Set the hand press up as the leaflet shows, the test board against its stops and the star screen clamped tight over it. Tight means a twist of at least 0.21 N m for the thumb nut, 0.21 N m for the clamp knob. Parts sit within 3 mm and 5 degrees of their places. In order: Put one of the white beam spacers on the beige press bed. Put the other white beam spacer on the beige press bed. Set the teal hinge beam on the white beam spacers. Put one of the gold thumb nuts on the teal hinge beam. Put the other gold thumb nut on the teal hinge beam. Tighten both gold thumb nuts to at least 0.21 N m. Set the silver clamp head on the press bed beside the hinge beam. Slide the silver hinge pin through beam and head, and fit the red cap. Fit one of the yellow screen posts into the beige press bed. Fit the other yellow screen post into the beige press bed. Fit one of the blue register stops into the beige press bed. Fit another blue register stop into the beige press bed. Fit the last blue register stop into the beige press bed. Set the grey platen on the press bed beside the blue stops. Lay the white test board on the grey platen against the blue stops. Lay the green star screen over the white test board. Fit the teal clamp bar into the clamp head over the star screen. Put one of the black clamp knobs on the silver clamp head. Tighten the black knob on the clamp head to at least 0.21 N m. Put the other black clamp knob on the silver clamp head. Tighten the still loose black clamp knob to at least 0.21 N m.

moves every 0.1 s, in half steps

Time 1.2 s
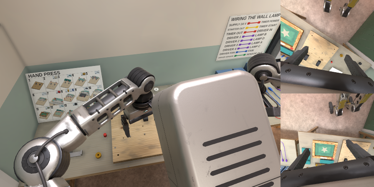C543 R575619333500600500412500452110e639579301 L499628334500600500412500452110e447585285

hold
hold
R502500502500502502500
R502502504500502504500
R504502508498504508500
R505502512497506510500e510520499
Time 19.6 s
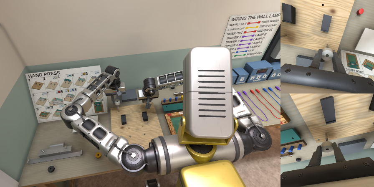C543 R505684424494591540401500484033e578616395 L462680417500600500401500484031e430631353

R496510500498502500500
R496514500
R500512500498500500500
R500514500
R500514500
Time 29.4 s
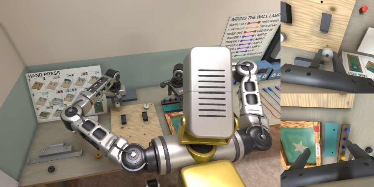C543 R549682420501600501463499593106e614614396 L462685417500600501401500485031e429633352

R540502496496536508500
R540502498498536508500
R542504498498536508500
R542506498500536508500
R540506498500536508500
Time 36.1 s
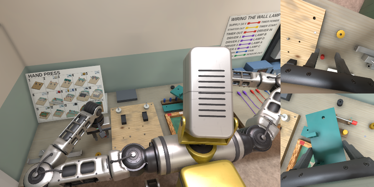C543 R566678422472592528571500570089e651622380 L446688360500600501403500475047e417641297

R394504492500464500500e429488556 L471526404498494500500e534528384
R394504494502464500500e425492552 L478532431500496500500
R396502496502466502500e421496548 L486534459
R396500496500466502500e417502543 L493522482
R396498496500464502500e416504537
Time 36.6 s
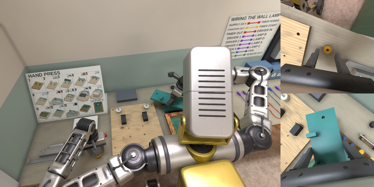C543 R537679421464592517543500590089e629620394 L442695346500600501404501473047e424646276

R396500496502464502500e412510533
R396498496502466502500e412512527
R398500494500466502500e407518523
R398498494502464502500e407518515
R398498494502464502500
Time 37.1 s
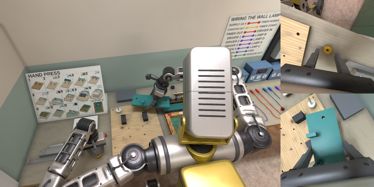C543 R509680419460592504510500599089e603624401 L442695346500600501404500473047e424646276

R398500494500466500500
R402504497500466502500
R408506499502470502500
R430510500502480502500
R454512499
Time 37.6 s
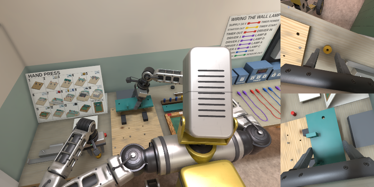C543 R485683418460592494484500599089e576632398 L441695346500600501404501473047e424646277

R480506503
R496500502500500500500
hold
hold
R502504504500500502500
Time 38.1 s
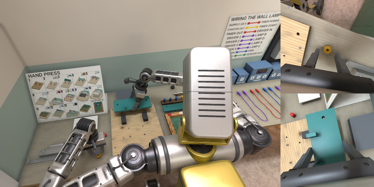C543 R483684418460592494484500599089e573633397 L442695346500600501404501473047e424646277

R502510506500502504500
R502512506
R502508502500500502500
R502510498
R502510498
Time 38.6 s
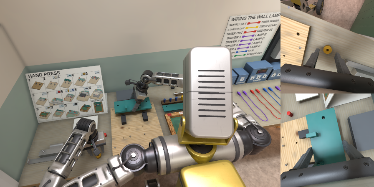C543 R484688419459591494485500599089e574635398 L442695346500600501404501473047e424646276

R500506500
hold
hold
R502506500
R502516500
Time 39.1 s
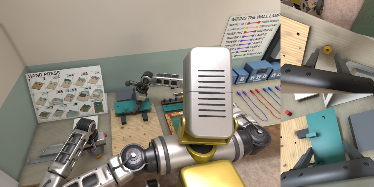C543 R484691419459591494485500599089e574636398 L442695346500600501404501473047e424646276

R502522498
R500520498
R502520500
R502522500
hold
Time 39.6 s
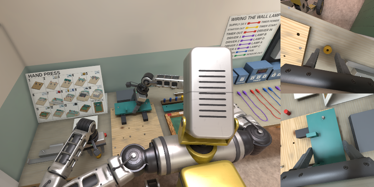C543 R484692419457590494484499599089e575638398 L442695346500600501404501473047e424646276

hold
R502510500498500498500
R502500500498500500500
R500498500
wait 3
R500506500
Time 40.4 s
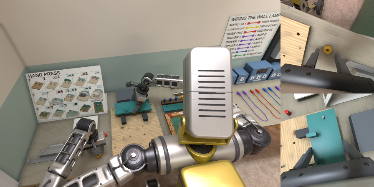C543 R484692419457590493484500599089e575638399 L442695346500600501404501473047e424646277

R500514500
R500518500
R498520500
hold
hold
R498510500500500500500
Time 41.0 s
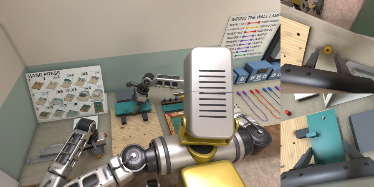C543 R484692419456590494484499599089e575638399 L442695346500600501404501473047e424646277

R498500500
R498498500498500500500
R496500498
hold
hold
R498508500
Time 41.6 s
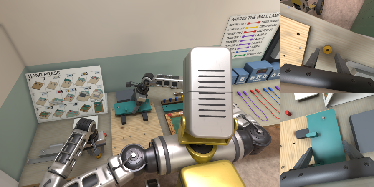C543 R483692419456590493484500599089e575638399 L442695346500600501404501473047e424646277

R500514500
R500518500
R500520500
hold
R500522500
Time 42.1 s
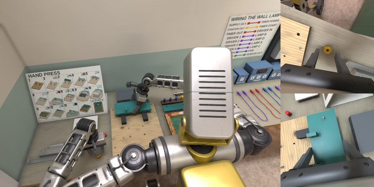C543 R483692419455589493484499599089e575638399 L442695346500600501404501473047e424646276

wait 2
R500510500500500498500
R500500498500500500500
R498500498
hold
R498502496
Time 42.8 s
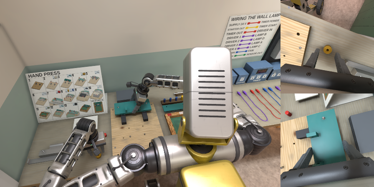C543 R483692419455589494484499599089e576638399 L442695346500600501404501473047e424646277

hold
R500502496498500500500
R502502496
hold
R502502500
hold
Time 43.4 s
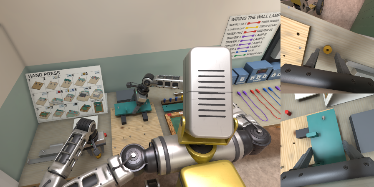C543 R484693419456589493484500599089e576639399 L442695346500600501404501473047e424646276

R498496502
hold
R498496500
hold
R498496498
R500494498
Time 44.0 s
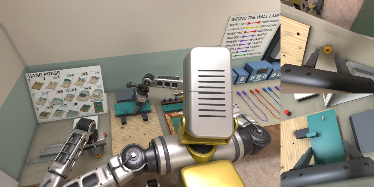C543 R483693419455589493485500599089e576639399 L442695347500600501404501473047e424646277

hold
R500498500
R500506500
R500510500
R500506500
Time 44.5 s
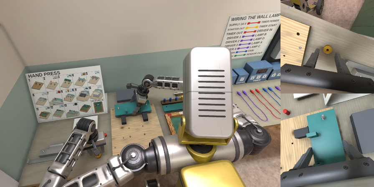C543 R483695419455589493484500599089e576640399 L442695347500600501404501473047e424646277

R500500500
hold
hold
R500500498500500500514
R500500498500500500513
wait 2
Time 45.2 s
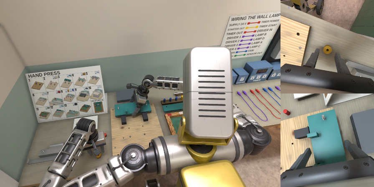C543 R483694418455589493484500599102e576640399 L442695346500600501404501473047e424646276

R502492502 L500506500500502500500
R502470500 L498518500498508500500
R510448505500498498500 L496530498498514500500
R526436509500494496500 L498540498500512500500
R551440519502488494500 L500534498500508500500
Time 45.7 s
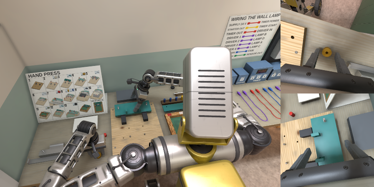C543 R486685420457590493483500598102e578635399 L441701346501600500402501480047e424645276

R581460529502484492500 L500518500
R598480535503482488460 L500506502502500500470
R600494540503480488460
R600504540503480488465 L500500498500500500500
R604510542503480488500e554494505
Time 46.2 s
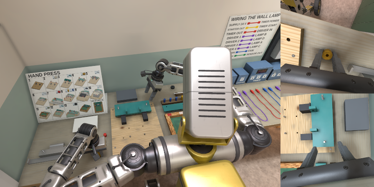C543 R511679429467594489466499594051e593632402 L441704346501600501402501481028e424645276

R604510540503480488500
R602510538505480488500
R600514540505482488500
R602514544505482488500
R602514544507480490500 L500492500
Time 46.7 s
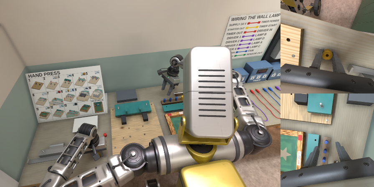C543 R539682441479597488449500586050e607631402 L441704346501600500402501481028e424644276

R600514542507480490500 L500482500
R600514542507482490500 L503470518
R602516544507482490500 L513460551
R604516546507482490500 L522460579
R602514546509480490500 L527464596500502500500
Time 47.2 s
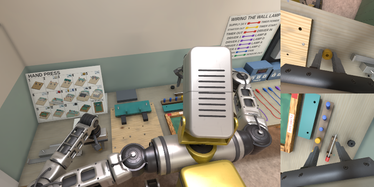C543 R567686452489599491435500576050e617633400 L444696356500600500402500481028e419643288

R600514544509480490500 L526470602500502500500
R600516544509480490500 L528472604
R600520544509482490500 L530474604
R596522541508482492500 L532476606e510472613
R580524535508486494500 L532478606502502500500e520472611
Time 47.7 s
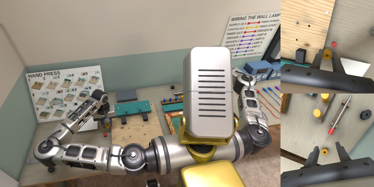C543 R594691464498600498422500563050e623635399 L452688384501600499402501482028e417637322

R557526523504492496500 L532476606
R533518514502496498500 L532480604
R512508507 L528482602
L523492587
L516502565502502500500
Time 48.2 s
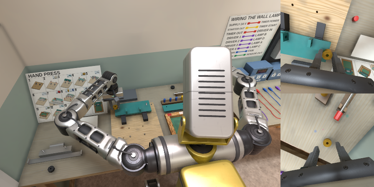C543 R602695468499600500419500559050e624638399 L460683411500600500401500483028e426633348

L510506541
hold
hold
hold
hold
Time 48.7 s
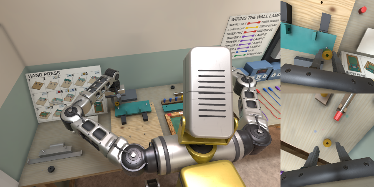C543 R602695468499600500419500559050e624638399 L461684417500600501401500484028e429633352

L502510500
L504520500
L502520500
L502514502
L500512500e502494502
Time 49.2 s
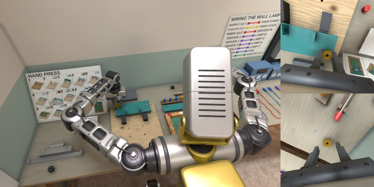C543 R602695468499600500419500559050e624638399 L462688417500600500401501484028e429635353

L500512500e502494502
L500506500500500500500e500500500
Le500502500
hold
L500500500
R500502500
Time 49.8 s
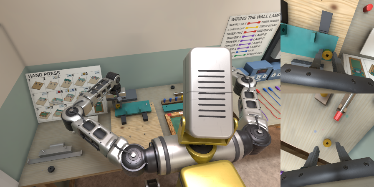C543 R602695468499600500419500559050e624638399 L462689417500600500401500484028e429634353

R500512500500494500500
R500522502500486498500
R500536504500484498500
R500544502502484500500
R500534500
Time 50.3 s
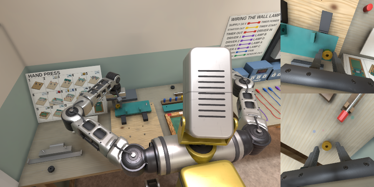C543 R602702468500600500413500550050e623641399 L462690417500600500401500484028e429634353

R500516500
hold
hold
hold
R502500500500500500467
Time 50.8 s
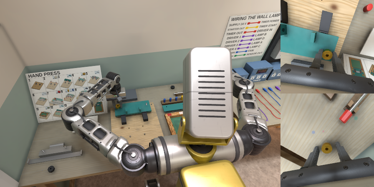C543 R602704468500600500413500549050e624642399 L462690417500600500401500484028e429634353

hold
R500500500
hold
R500492500
R500482500
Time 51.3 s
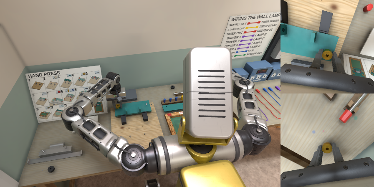C543 R602703468500600500413500549028e624642399 L462690417500600500401500484028e429634353

R484470491500496500500e504476498
R455464477500488500500
R428466466500482500500
R412474461498476500500
R402478459498474500500
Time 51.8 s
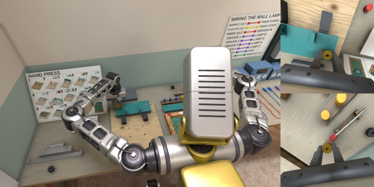C543 R585695461500600500406500535028e624636399 L462690417500600500401500484028e429634353

R398478456500472500500
R400480454500472500500
R402482457500472500500
R402482457500472502500
R402480457498472502500
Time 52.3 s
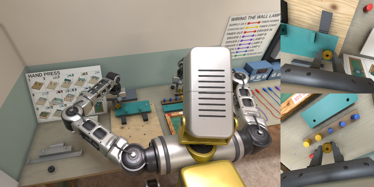C543 R558690449500600500400500509028e615633401 L462690417500600500401500484028e429634353

R402480457498472500500
R402482455500472500500
R404482455500472500500
R404484457500472500500e430486498
R404486457500472502500
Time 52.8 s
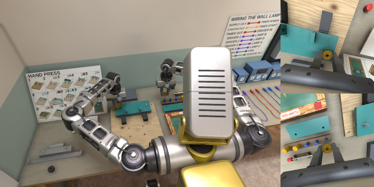C543 R532685436500600500402500483028e597630402 L462690417500600500401500484028e429634353

R404486457500472502500
R406488459500474500500
R406492459500474500500
R418498465500478500500
R439506473500486502500
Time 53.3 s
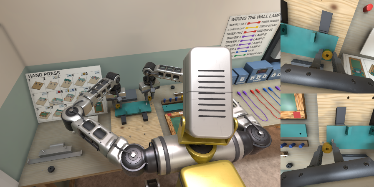C543 R508683426500600500408500461028e576630398 L461690417500600500401500484028e429634353

R465510484502494502500
hold
R498500500500500500500
hold
hold
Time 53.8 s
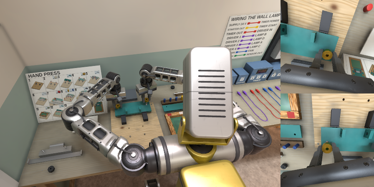C543 R505684424500600500409500459028e572631397 L462690417500600500401500484028e429634353

R500510500502500500500
R500518500504500500500
R502518502
R500514502
R500514500
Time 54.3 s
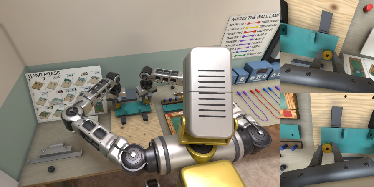C543 R505688425500600502409500459028e572632397 L462690417500600500401500484028e429634353

R500512498
hold
R500502500
hold
hold
R500504500 L500502498
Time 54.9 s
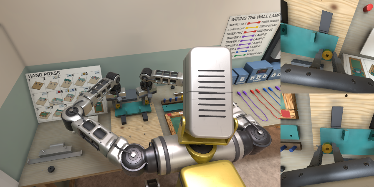C543 R505690424500600502409500459028e572633397 L462690417500600500401500484028e429634353

R500506498 L500506498
R500508498 L500510500
R500508498 L500508500500500500514
L500504500
hold
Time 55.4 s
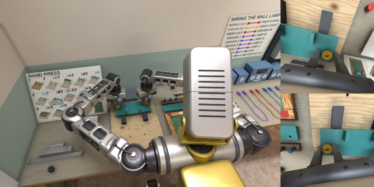C543 R505692424500600502409500459027e573634397 L462691417500600500401500484042e429635352

L500502500
L500500500500498500500
L500500500500484500500
L498498500500466500500
L498498500500440500500
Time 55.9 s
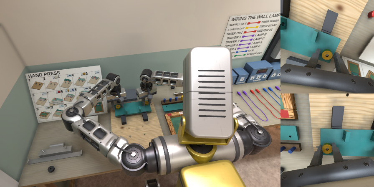C543 R505692424500600502409500459027e573634397 L461691417500600500406500466042e429635353

L500498500500418500500
L500500500500408500500
L500500500500406500500e502492502
L500500500500404500500
L500500500500404500500
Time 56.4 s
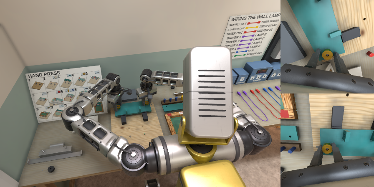C543 R505692424500600502409500459027e573634397 L462691417500600500466500406042e429634353

L500500500500406500500
L500500500500412500500
L500500500500444500500
hold
hold
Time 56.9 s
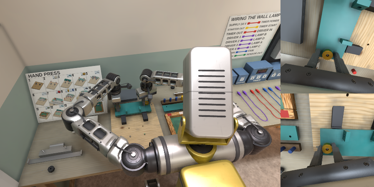C543 R505692424500600502409500459027e573634397 L462691417500600500517500401042e429635353

L500500500500500500474
hold
hold
L500500500
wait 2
R498500500500508500500 L500502500500508500500
